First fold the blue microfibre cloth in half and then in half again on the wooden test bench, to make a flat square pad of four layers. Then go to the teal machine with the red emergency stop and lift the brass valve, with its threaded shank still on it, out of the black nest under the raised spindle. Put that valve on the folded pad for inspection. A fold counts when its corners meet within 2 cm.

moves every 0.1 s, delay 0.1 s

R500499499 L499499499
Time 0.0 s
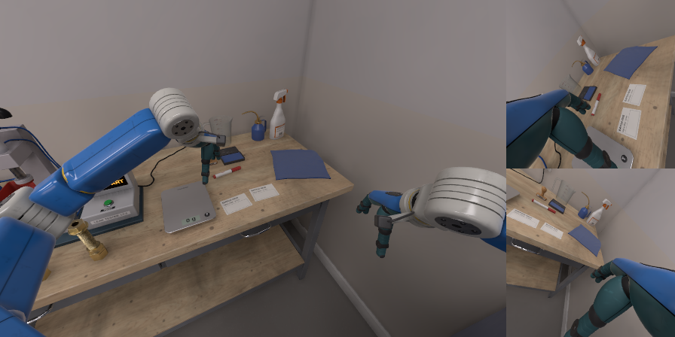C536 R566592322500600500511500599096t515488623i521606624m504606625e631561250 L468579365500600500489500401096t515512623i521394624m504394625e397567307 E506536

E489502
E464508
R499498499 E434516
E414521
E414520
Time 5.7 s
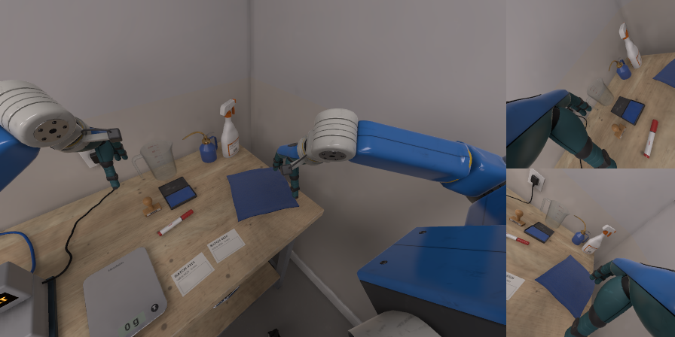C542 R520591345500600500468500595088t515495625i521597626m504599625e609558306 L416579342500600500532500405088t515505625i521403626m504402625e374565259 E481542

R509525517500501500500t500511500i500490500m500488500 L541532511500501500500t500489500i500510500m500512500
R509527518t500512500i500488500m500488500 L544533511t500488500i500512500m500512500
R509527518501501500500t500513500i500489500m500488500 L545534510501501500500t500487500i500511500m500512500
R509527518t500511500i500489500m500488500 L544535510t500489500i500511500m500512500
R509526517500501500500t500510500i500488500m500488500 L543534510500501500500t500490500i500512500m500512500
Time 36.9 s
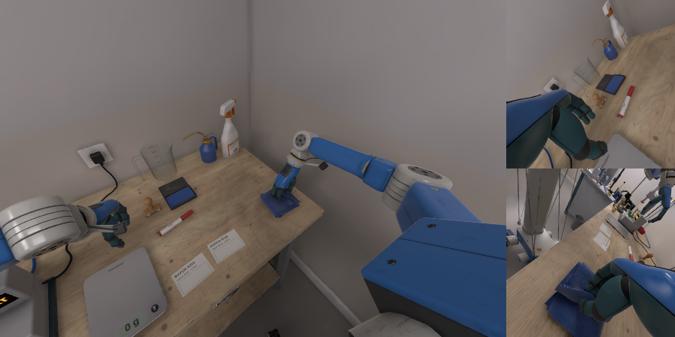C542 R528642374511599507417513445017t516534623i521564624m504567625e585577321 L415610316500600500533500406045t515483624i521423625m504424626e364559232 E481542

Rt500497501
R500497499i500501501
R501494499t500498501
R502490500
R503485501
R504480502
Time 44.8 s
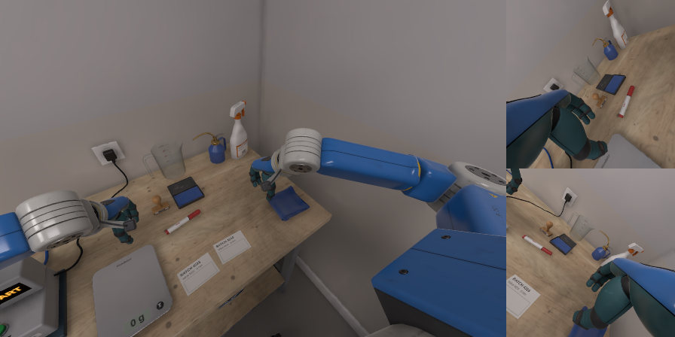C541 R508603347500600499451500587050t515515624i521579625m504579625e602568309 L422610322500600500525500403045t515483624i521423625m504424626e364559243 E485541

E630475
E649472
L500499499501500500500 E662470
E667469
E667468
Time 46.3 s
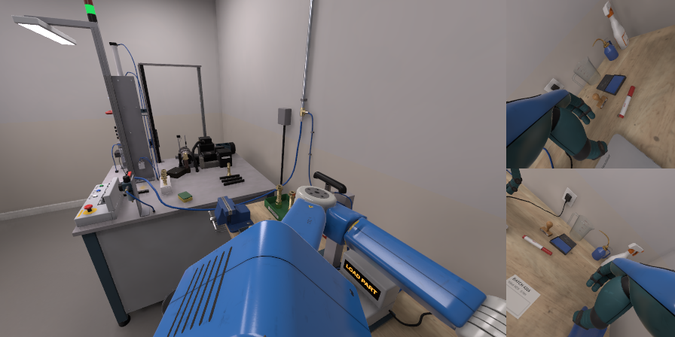C522 R612610194499600500594500533050t515515624i521579625m504579625e557575109 L602617284500600500400500493045t515483624i521423625m504424626e535567355 E586522

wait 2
E496500
E476503
E445508
E411513
E383518
E368520
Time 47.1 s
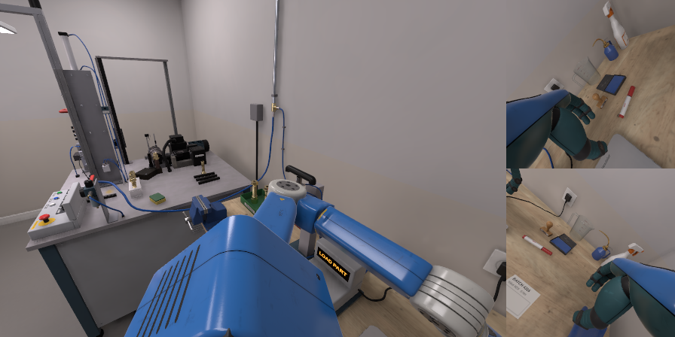C524 R615610216499600500587500550050t515515624i521579625m504579625e578575122 L590617302500600500403500474045t515483624i521423625m504424626e510566359 E575524

E367520
L499499499 E381517
E409513
E445508
hold
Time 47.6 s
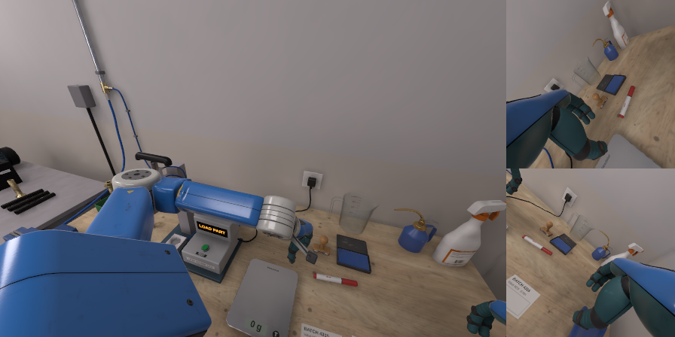C529 R597607291499600500538500592050t515515624i521579625m504579625e625572194 L524614344500600500439500420045t515483624i521423625m504424626e426564340 E537529

hold
hold
hold
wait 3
B498501500
B496503501
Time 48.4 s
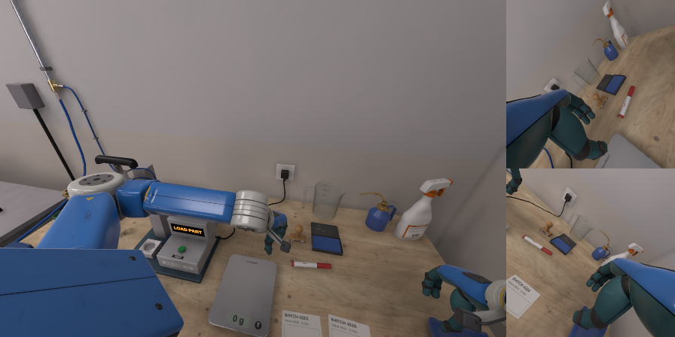C530 R591607300499600500530500596050t515515624i521579625m504579625e627572206 L513614346500600500447500415045t515483624i521423625m504424626e416564333 E532530

B493504501
B489506501
B486508502
B483510503
B480512503
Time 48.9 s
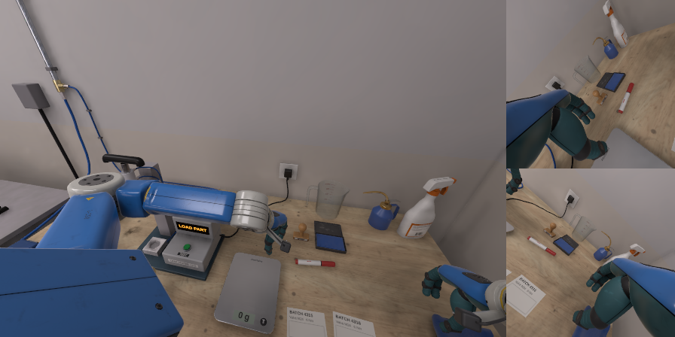C530 R590607300499600500530500596050t515515624i521579625m504579625e626572206 L513614345500600500447500415045t515483624i521423625m504424626e415564333 E532530

B477514503
B474515504
B471517505
B468519505
B466520505
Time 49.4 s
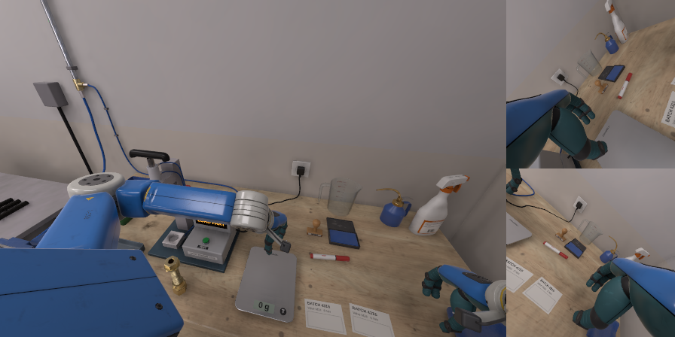C530 R590607300499600500530501596050t515515624i521579625m504579625e626572205 L513614345500600500447500415045t515483624i521423625m504424626e415564333 E532530

B463521506
B461523506
B458525506
B456526506
B453527507
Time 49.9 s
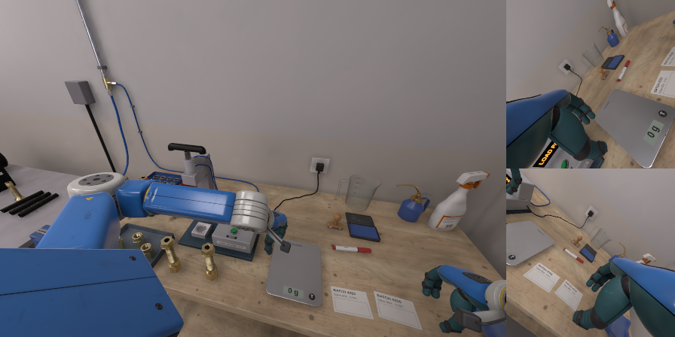C530 R590607300499600500530500596050t515515624i521579625m504579625e627572206 L513614345500600500447500415045t515483624i521423625m504424626e415564333 E532530

B451529508
B449530508
B446531508
B445532508
B445532508
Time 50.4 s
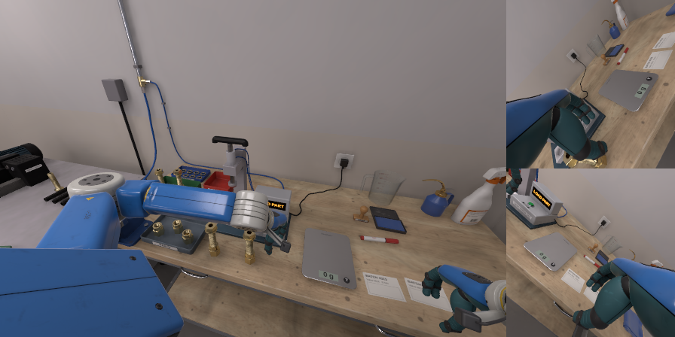C530 R590607300499600500530501596050t515515624i521579625m504579625e627572205 L513614345500600500447500415045t515483624i521423625m504424626e415564333 E532530

B442534509
B440535509
B439535509
B438536509
B436537510
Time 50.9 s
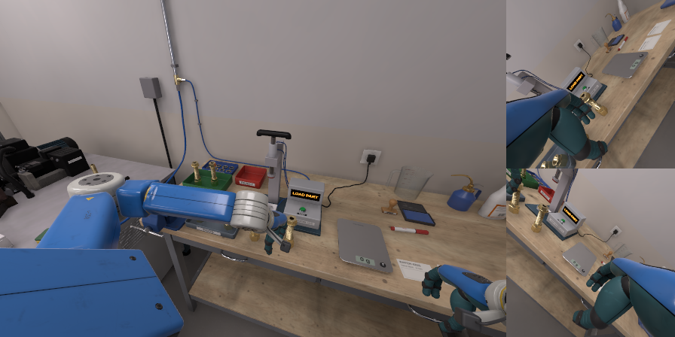C530 R591607300499600500530500596050t515515624i521579625m504579625e627572206 L513614345500600500447500415045t515483624i521423625m504424626e415564333 E532530

B437537510
B435537510
B434538510
B435538510
B433539510
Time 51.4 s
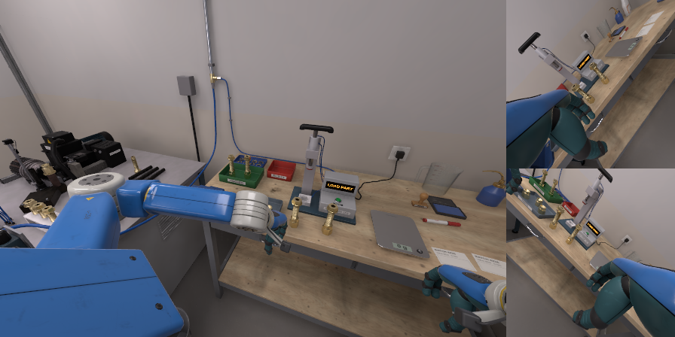C530 R591607300500600500530500596050t515515624i521579625m504579625e627572206 L513614346500600500447500415045t515483624i521423625m504424626e416564333 E532530

B434538510
B435538510
B434539510
B433539510
B434538510
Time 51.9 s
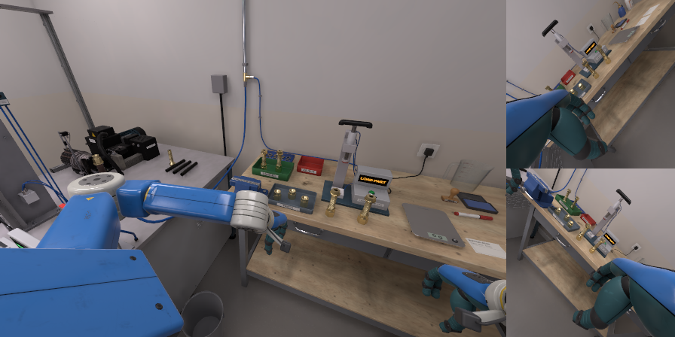C530 R591607300500600500530500596050t515515624i521579625m504579625e627572206 L513614346500600500447500415045t515483624i521423625m504424626e416564333 E532530

B436537509
B437537509
B437537510
B439536509
B439535509
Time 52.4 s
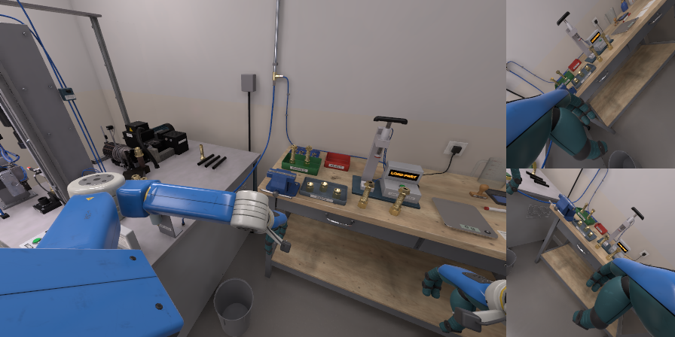C530 R591607300500600500530500596050t515515624i521579625m504579625e628572206 L513614346500600500447501415045t515483624i521423625m504424626e416564333 E532530

B440535509
R500498498 B442534509
B443533509
B446531508
B448530508
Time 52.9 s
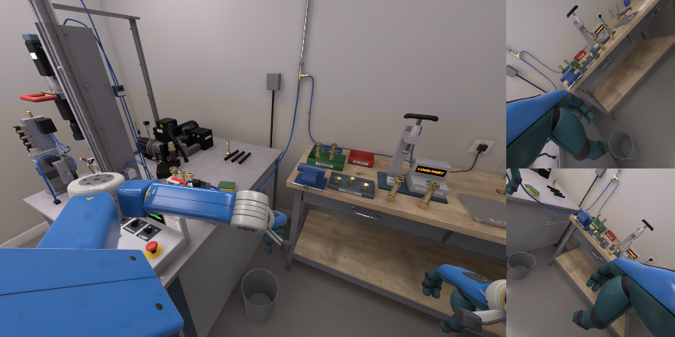C530 R591607300500600500530500596050t515515624i521579625m504579625e628572206 L513614346500600500447501415045t515483624i521423625m504424626e416564333 E532530

B449530508
B452528507
B453527507
B456526507
B459525506
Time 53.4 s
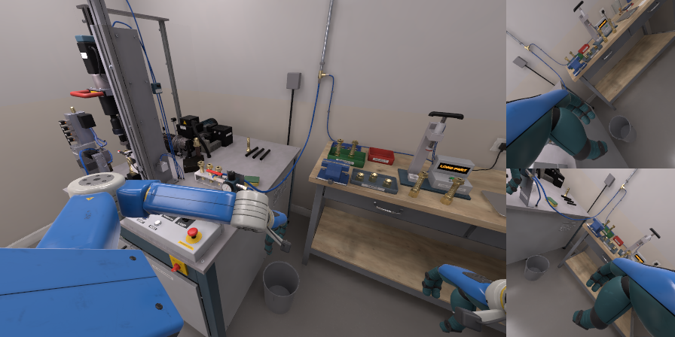C530 R591607300500600500530500596050t515515624i521579625m504579625e628572206 L513614346500600500447501415045t515483624i521423625m504424626e416564333 E532530

B461523505
B463521505
B466519505
B469518505
B472517505
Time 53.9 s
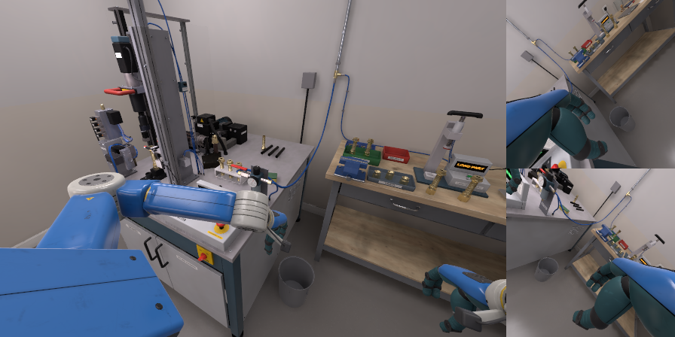C530 R591607300500600500530500596050t515515624i521579625m504579625e628572206 L513614346500600500447501415045t515483624i521423625m504424626e417564333 E532530

B475515504
B477513503
B480512503
B484510503
B487507502
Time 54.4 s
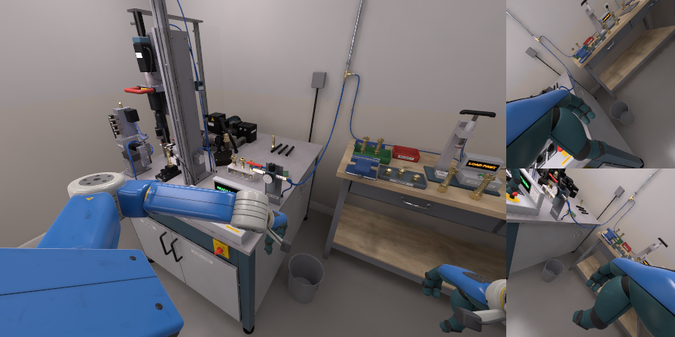C530 R591607300500600500530500596050t515515624i521579625m504579625e628572206 L513614346500600500447501415045t515483624i521423625m504424626e416564333 E532530

B490506501
B493504501
hold
B499501500
B501505500
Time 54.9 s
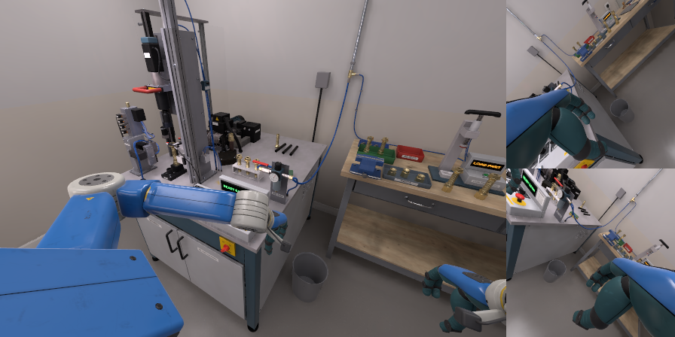C530 R591607300500600500530500596050t515515624i521579625m504579625e628572206 L513614346500600500447501415045t515483624i521423625m504424626e416564333 E532530

B501510500
B501515500
B502521500
B503527500
B503532500
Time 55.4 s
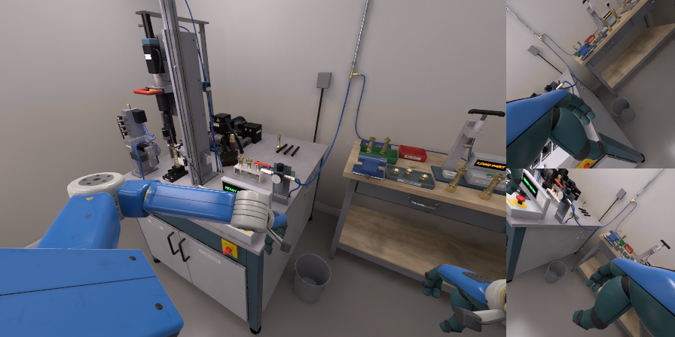C530 R590607300499600500530500596050t515515624i521579625m504579625e626572207 L512614346500600501447500415045t515483624i521423625m504424626e414564334 E532530

B503535500
B504540500
B504545500
B504549500
B505553500
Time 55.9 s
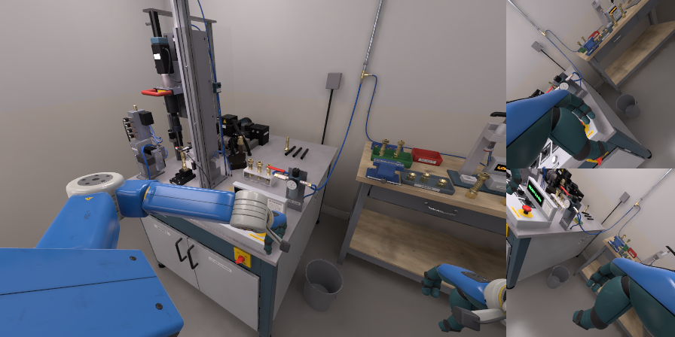C530 R590607300499600500530500596050t515515624i521579625m504579625e626572207 L512614346500600501447500415045t515483624i521423625m504424626e414564333 E532530

B505557500
B505561500
B506564500
B506567500
B506568501
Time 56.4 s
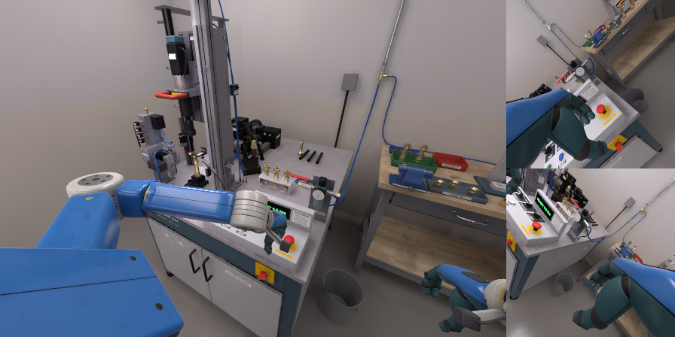C530 R590607300499600500530500596050t515515624i521579625m504579625e626572207 L512614346500600501447500415045t515483624i521423625m504424626e414564334 E532530

B506569501
B507571500
B507574500
B507573500
B507574500
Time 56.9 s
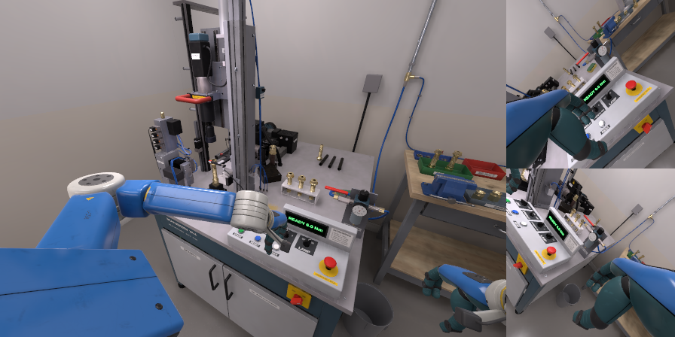C530 R591607300499600500530500596050t515515624i521579625m504579625e627572206 L513614346500600501447500415045t515483624i521423625m504424626e415564333 E532530

B507574500
B506574500
B506572500
B506571500
B507569500
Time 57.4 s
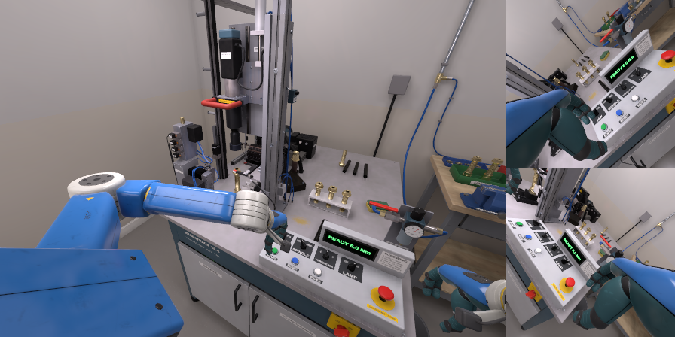C530 R591607300500600500530500596050t515515624i521579625m504579625e627572205 L513614345500600500447500415045t515483624i521423625m504424626e416564333 E532530

B506566500
B506566500
B506563500
B506559500
B505555501
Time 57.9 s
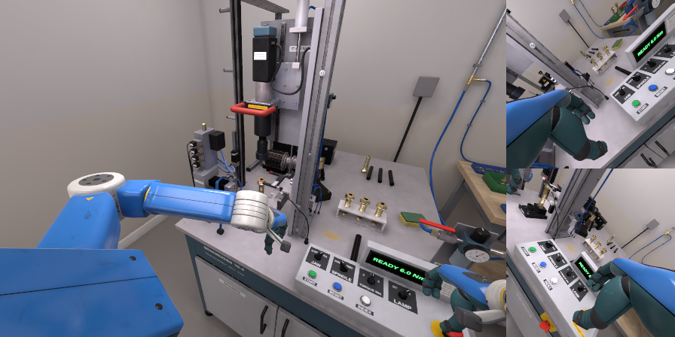C530 R591607300500600500530500596050t515515624i521579625m504579625e627572205 L513614345500600500447500415045t515483624i521423625m504424626e416564333 E532530

B504552501
B504547500
B504543500
B504539500
B503533500
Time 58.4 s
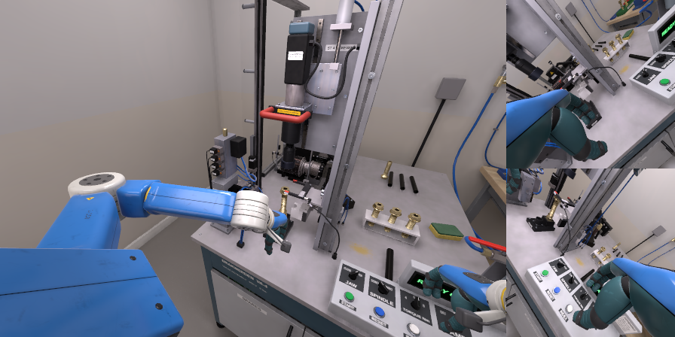C530 R591607300500600500530500596050t515515624i521579625m504579625e628572205 L513614345500600500447500415045t515483624i521423625m504424626e417564333 E532530

B502529500
B502523500
B502518500
B501513500
B500507500
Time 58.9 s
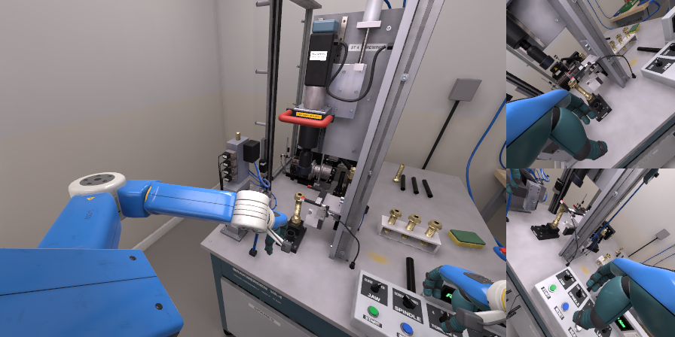C530 R591607300500600500530500596050t515515624i521579625m504579625e629572204 L514614345500600500447500415045t515483624i521423625m504424626e417564332 E532530

hold
hold
hold
Lt500502501i500497501m500499500
Lt500510502i501489502m500492501
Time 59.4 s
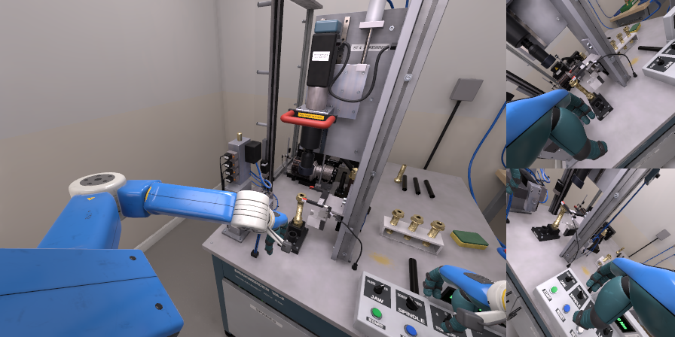C530 R591607300499600500530500596050t515515624i521579625m504579625e627572205 L513614345500600501447501415045t515483624i521423625m504424626e416564333 E532530

Lt500519501i502482501m501482501
Lt500524498i502477498m502475500
Lt500519497i502485498m502478499
Li501491498
Li501496499
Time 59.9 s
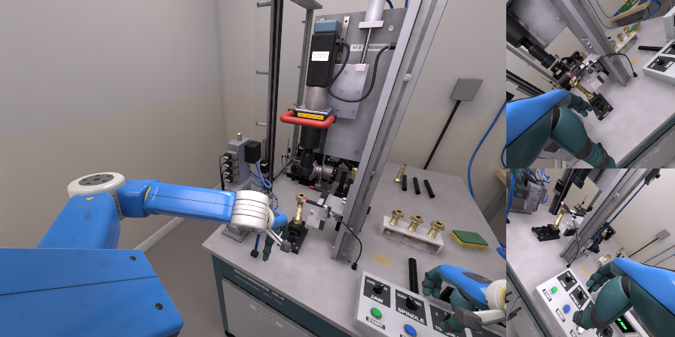C530 R591607300500600500530500596050t515515624i521579625m504579625e627572206 L513614346500600500447500415094t515508624i523398625m506399626e416564333 E532530

hold
Lt500497501i500503501m500503500
L500499500501499498500t500489501i500515501m500512499
L501499501501496496500
L501500504502493493500t500488501i500511500m500511500
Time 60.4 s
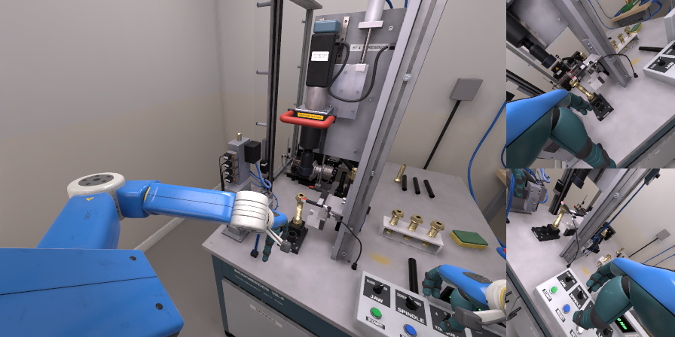C530 R591607300499600500530500596050t515515624i521579625m504579625e627572206 L513614346502600501448502415087t515505625i524405626m506401625e416564333 E532530

L502501506503490490500t500489500i500510500m500512501
L503502508504487488500t500489500i500511500m500512500
L504502508504486486500t500490500i500511500m500512500
L504502509504486486500t500490500i500505500m500505500
L504502509505486486500t500497500i500503500m500505500
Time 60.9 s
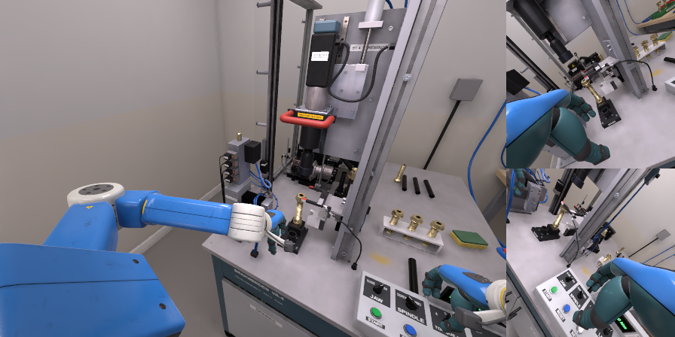C530 R591607300499600500530500596050t515515624i521579625m504579625e627572206 L516615350520598508467514407054t515489625i524421626m506419625e414569331 E532530

L504503509505486486500t500498500
L504503508505486486500t500501500m500501500
L504503508504485486500t501493499i500504499m500503499
L505502508504485486500t500499500i500501500m500502500
L505503508504486486500t500499500i500499500m500501500e509523495
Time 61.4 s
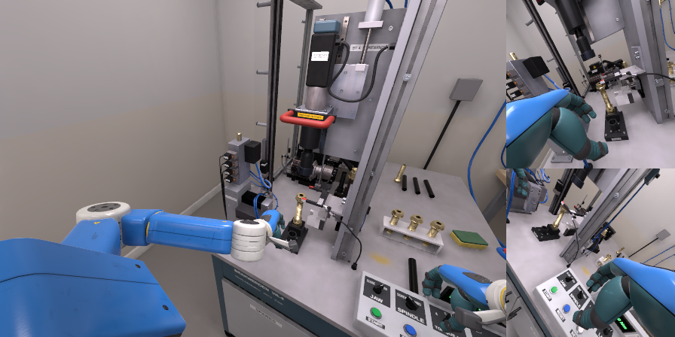C530 R591607300499600500530500596050t515515624i521579625m504579625e627572206 L519617355538590522496526403045t515483624i524425625m506423625e415580328 E532530

L505503508505486486500t500501500e510523495
L505503508505486486500
L505503508505486486500
L505503508504486486500
L505504508504485486500
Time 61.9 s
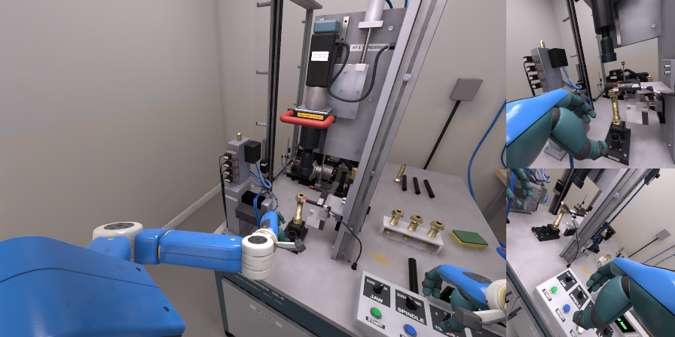C530 R591607300499600500530500596050t515515624i521579625m504579625e627572206 L522618361551576539525530408046t515484624i524423625m506423625e420592325 E532530

L506503508504485486500
L506503508505486486500e520522493
L506503508505486486500e520520493
L506503508505486486500e522520492
L506504508504485486500e524520491
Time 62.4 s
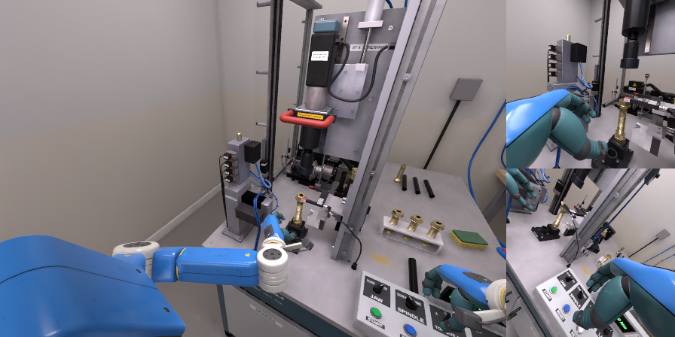C530 R591607300499600500530500596050t515515624i521579625m504579625e627572206 L525620366556560557554526420046t515484624i524423625m506423625e428604321 E532530

L506503508504485486500
L507503508504486486500e526523485
L507503509505486486500e528529476
L507505511504486486500e531529473
L508505514504486487500e534523476
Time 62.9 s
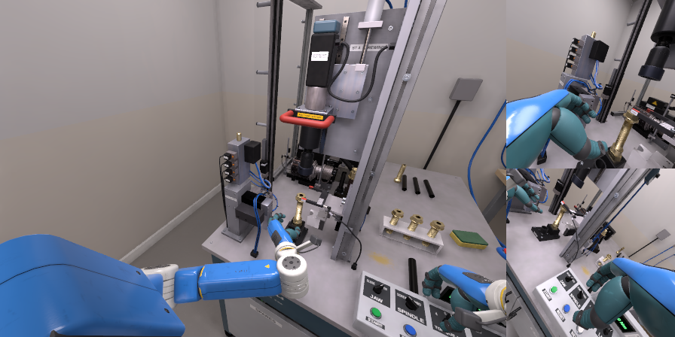C530 R591607300499600500530500596050t515515624i521579625m504579625e627572206 L528622371552542575577515438046t515484624i524423625m506423625e440615314 E532530

L511506520504486487500e538517480
L513508525505487487500e540509489
L512507523504490490500e534503495
L508505517502492493500e526501497
L504502509501496496500e516500497
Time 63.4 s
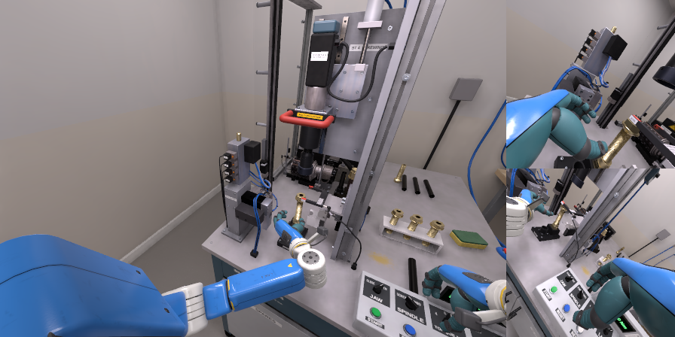C530 R591607300499600500530500596050t515515624i521579625m504579625e627572206 L534625382542528587590502456046t515484624i524423625m506423625e457622306 E532530

hold
hold
hold
hold
hold
hold
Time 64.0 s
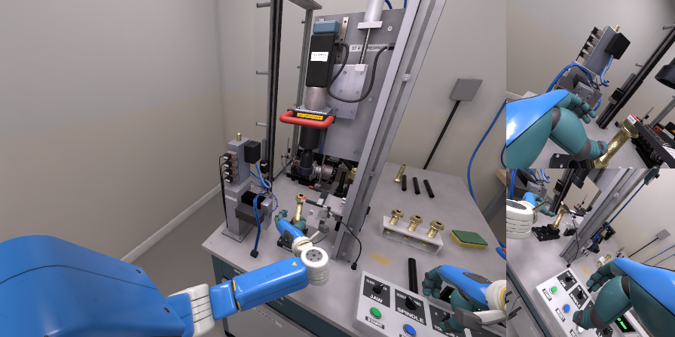C530 R591607300499600500530500596050t515515624i521579625m504579625e627572206 L535626384540526588591500458046t515484624i524423625m506423625e461623305 E532530

L498498501
hold
hold
hold
L501500503500499499500t500498500i500501500m500501500
L505500508500497499500t500490499i499505499m500504499
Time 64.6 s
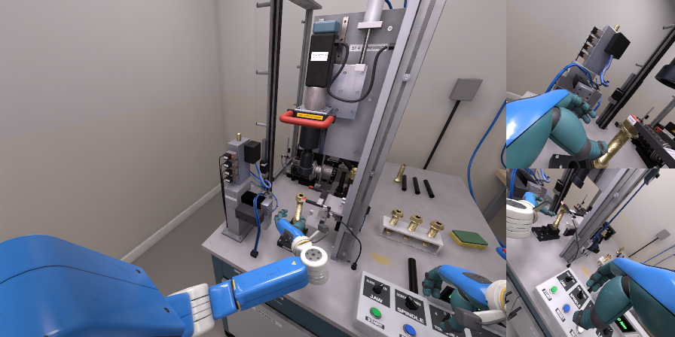C530 R591607300499600500530500596050t515515624i521579625m504579625e627572206 L534626384540526588591500458046t515484624i524423625m506423625e461622305 E532530

L510501514500495500500t500496500i500504500m500504500
L513501518500494500500t501490498i500505499m500505499
L514501521500494500500t500502500i500501500m500501500
L513501521500494500500t500492499i500503500m500503499
L511501518500496500500t499504501i500499501m500499501
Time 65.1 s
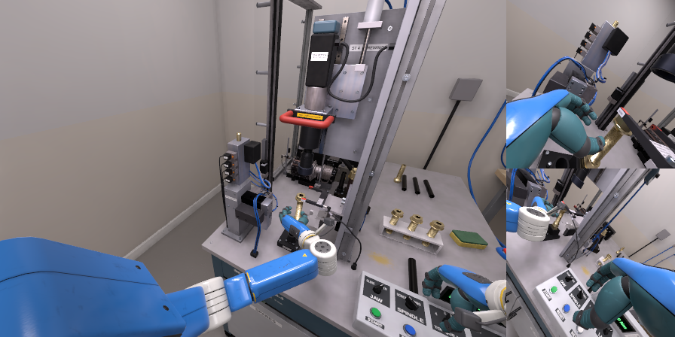C530 R591607300499600500530500596050t515515624i521579625m504579625e627572206 L539627392533526591594500466032t516475623i524428625m506428625e472619308 E532530

L507500516499497500500
L504500514
L503499513
L502500510
L501499507t500495500i500506500m500505500
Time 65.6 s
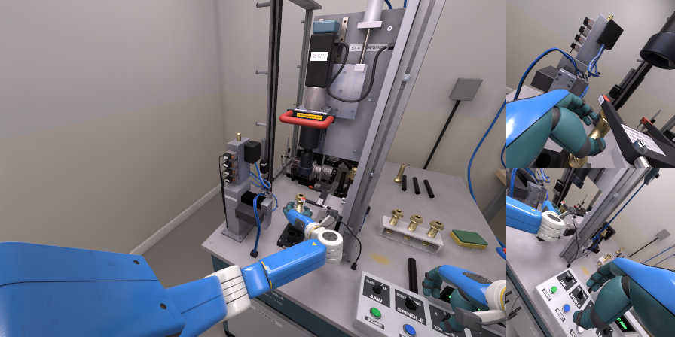C530 R591607300499600500530500596050t515515624i521579625m504579625e627572206 L543628400529526592595500470036t515479624i524427626m506427625e481613311 E532530

L499499504500503499500
L498498502500505499500i500506500m500505500
L497499500500506500500t500496500i500506500m500505500
L497499500500507500500t500496500i500506500m500505500
L497499500501507500500i500506500m500505500
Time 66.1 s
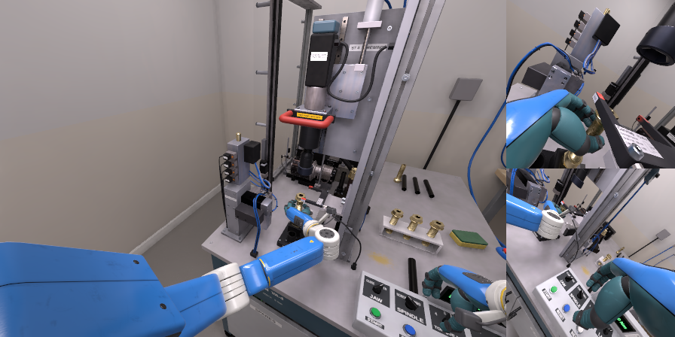C530 R591607300499600500530500596050t515515624i521579625m504579625e627572206 L544628402534526590594499465025t515473624i524434626m506433626e479613311 E532530

L497499500501507500500t500501500i500501500m500506500e485503504
L498499500500507500500t501495499i499505499m500503499
L498499500500507500500t502481494i498510496m500507496
L498499500500507500500t503469488i498516494m499512493
L498499500500507500500t503466486i497517493m499514493
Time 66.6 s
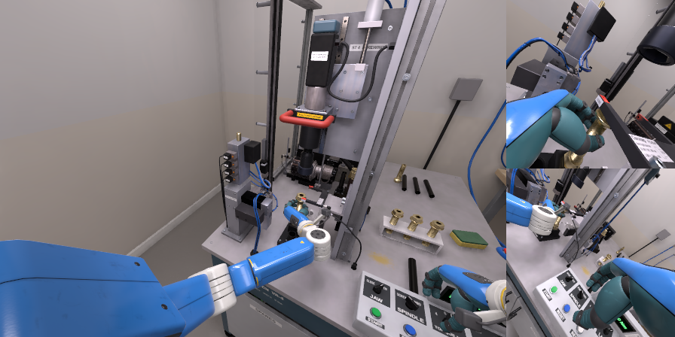C530 R591607300499600500530500596050t515515624i521579625m504579625e627572206 L544628402544526586589500454019t515472624i524438626m506438625e472615312 E532530

L498499500500507500500
L497499499500506500500m499514494
L497499499500506500500
L498499500500507500500e490504497
L498500500500507499500
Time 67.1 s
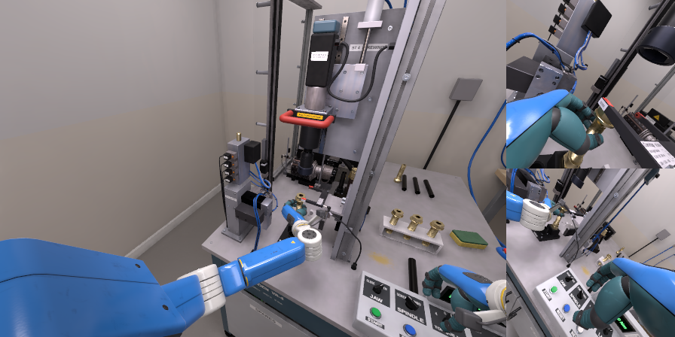C530 R591607300499600500530500596050t515515624i521579625m504579625e627572206 L544628402553526580583500445017t515470624i523438625m506438625e466616313 E532530

L497500499500506499500e492505495
L498499499500504500500
hold
hold
L499498500
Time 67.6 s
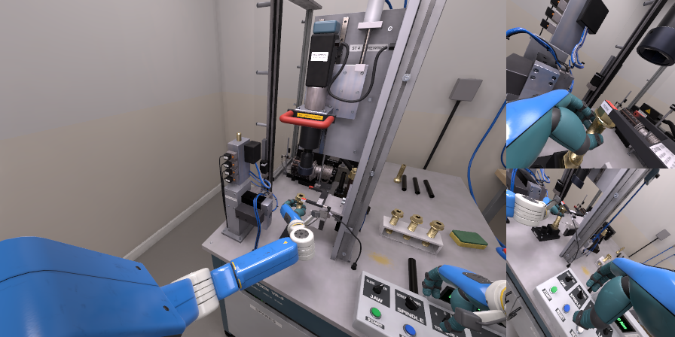C530 R591607300499600500530500596050t515515624i521579625m504579625e627572206 L544628402560526576578500438017t515470624i523438625m505438625e462618311 E532530

L499497500
L498493500
L498489499
L498485499
L499482499
L499483498
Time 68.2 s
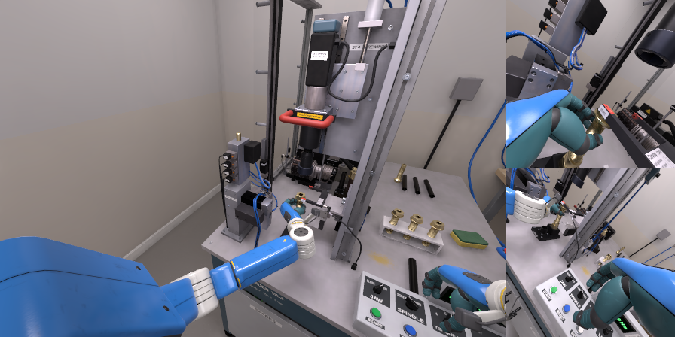C530 R591607300499600500530501596050t515515624i521579625m504579625e627572205 L543626402560526576578500438017t514470624i522438625m505438625e462618311 E532530

L499488498
L499493498
hold
hold
hold
